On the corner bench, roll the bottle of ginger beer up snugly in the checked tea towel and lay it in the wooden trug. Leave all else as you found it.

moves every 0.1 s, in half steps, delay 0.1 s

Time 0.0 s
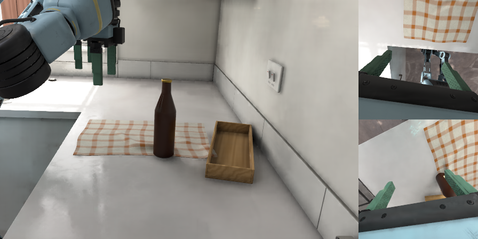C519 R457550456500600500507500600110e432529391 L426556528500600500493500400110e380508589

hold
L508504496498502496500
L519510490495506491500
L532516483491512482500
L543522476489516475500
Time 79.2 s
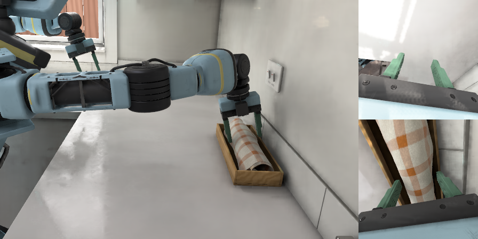C519 R554596486526596501596474502077e485546430 L414579597538592489590466527060e318537619

R443428484
R436434481
R431442477499500502500
R442454479
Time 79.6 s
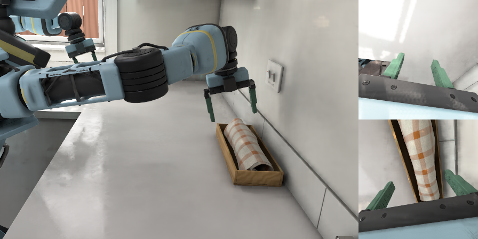C519 R541577483527596502596473502110e482538420 L414579597538592489590466527060e318537619

R459468484
R476484491
R493496496
hold
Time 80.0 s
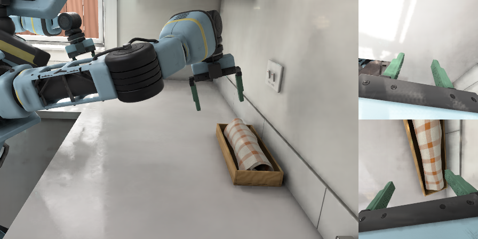C519 R532570479527596501596473502110e480536413 L414579597538592489590466527060e318537619

hold
hold
hold
hold
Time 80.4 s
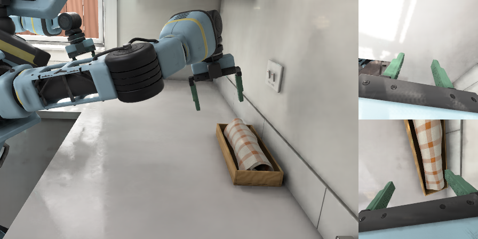C519 R532570479526596501596474502110e480536414 L414579597538592489590466527060e318537619

hold
hold
hold
hold
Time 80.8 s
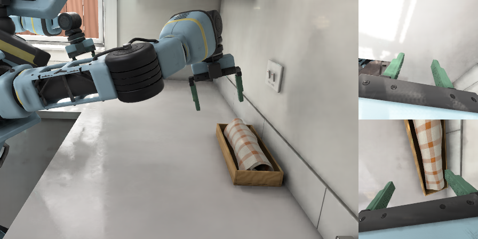C519 R532570479526596501596474502110e480536414 L414579597538592489590466527060e318537619

hold
hold
hold
hold
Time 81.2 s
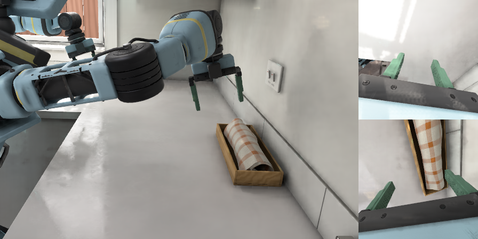C519 R532570479526596501596474502110e480536414 L414579597538592489590466527060e318537619

done
